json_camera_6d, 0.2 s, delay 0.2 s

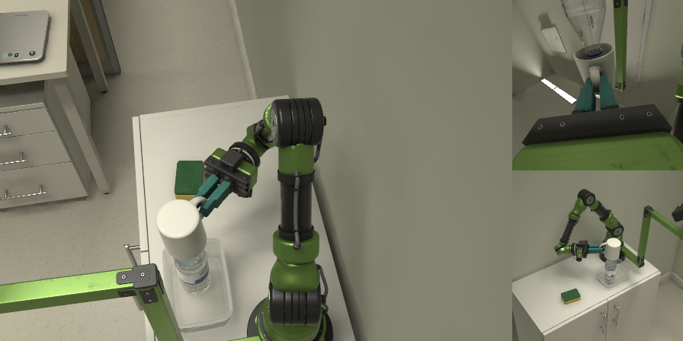R -100 64 1048, -53 63 -57, 85 43 -30, 14. Camera 1939, -1 -57 -82
{"arm": {"position": [-0.100, 0.064, 1.048], "rotation": [-0.058, 0.646, 0.761, 0.849, 0.433, -0.303], "gripper": 0.014}}

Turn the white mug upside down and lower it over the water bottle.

{"arm": {"position": [-0.098, 0.090, 1.087], "rotation": [-0.097, 0.693, 0.715, 0.850, 0.431, -0.303], "gripper": 0.000}}
